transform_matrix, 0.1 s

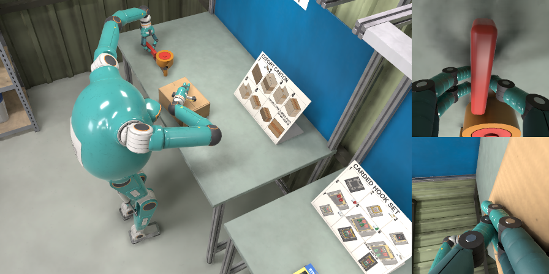R 423 179 130, 61 77 -19, -11 -16 -98, 0, tips 0 18 145, 12 9 156, -12 9 155. L 395 647 38, 4 -26 -96, 99 16 0, 17, tips 0 17 145, 12 -17 146, -12 -17 146. Base. Camera -226 -1187 1571, 32 54 -78, 89 -44 6
right matrix: 0.784 -0.111 0.611 0.423 -0.621 -0.158 0.768 0.179 0.011 -0.981 -0.193 0.130; gripper: 0.000; thumb: 0.000 0.018 0.145; index: 0.012 0.009 0.156; middle: -0.012 0.009 0.155
left matrix: -0.154 0.987 0.041 0.395 0.952 0.160 -0.262 0.647 -0.265 -0.001 -0.964 0.038; gripper: 0.017; thumb: 0.000 0.017 0.145; index: 0.012 -0.017 0.146; middle: -0.012 -0.017 0.146
base: 0.000 0.000 0.000

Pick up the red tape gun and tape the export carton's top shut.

right matrix: 0.783 -0.117 0.612 0.422 -0.623 -0.153 0.767 0.179 0.004 -0.981 -0.193 0.122; thumb: 0.000 0.039 0.131; index: 0.012 -0.010 0.149; middle: -0.012 -0.003 0.152
left matrix: -0.154 0.987 0.045 0.395 0.944 0.160 -0.288 0.645 -0.291 -0.002 -0.957 0.057; gripper: 0.002; thumb: 0.000 0.005 0.140; index: 0.012 -0.008 0.143; middle: -0.012 -0.008 0.143
